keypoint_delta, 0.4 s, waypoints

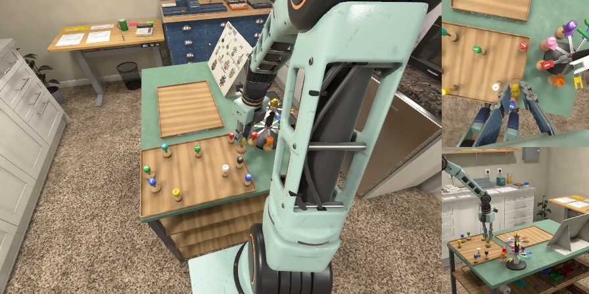R 79 527 487, -7 99 8, 77 0 64, 25. Base. Head -15 50. Camera 703, 0 77 64, 100 0 0

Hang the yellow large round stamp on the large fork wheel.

R657502493504499503497499497 B500500500 E500500
